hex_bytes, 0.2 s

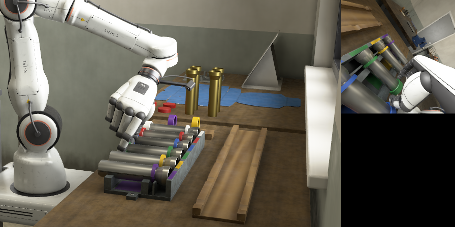R -102 445 1479, -31 95 3, -21 -4 -98, 37, tips 21 27 176, 21 106 178, 9 64 89, -15 61 79, -31 59 73. Camera 495, 1 23 97, 100 -5 0

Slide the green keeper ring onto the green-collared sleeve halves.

7F08077E7800800800B2A800800800800800800800800800800800800800800800
